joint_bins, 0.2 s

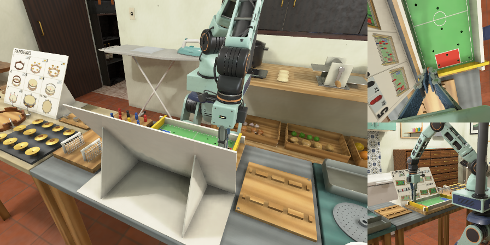R joints -46 37 -30 109 28 41 90, 462 179 898, 0 0 -100, -100 1 0, 4. Torso joints 379. Base. Camera 960 274 1296, -79 -36 -50, -42 91 1

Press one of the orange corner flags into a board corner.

128 129 128 128 128 128 128 0 128 128 128 128
